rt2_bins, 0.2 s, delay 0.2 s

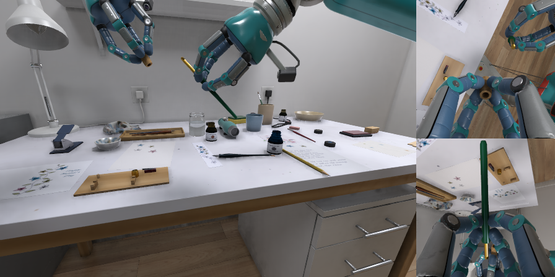R 499 49 952, 13 72 -68, -62 59 52, 13, tips 0 -12 122, 12 0 122, 0 14 122, -13 0 123. L 500 167 1000, -9 -55 -83, 16 -83 54, 9, tips 0 12 122, 11 0 122, 0 -11 122, -11 0 122. Base. Head 6 17. Camera 172 10 943, 95 10 -29, 11 -99 0

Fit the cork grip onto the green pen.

0 128 128 128 128 128 128 254 128 128 128 128 128 128 128 128 128 128 128 128 129 115 130 123 132 131 255 128 128 128 128 128 128 128 128 128 128 128 128 128 128 128 128 128
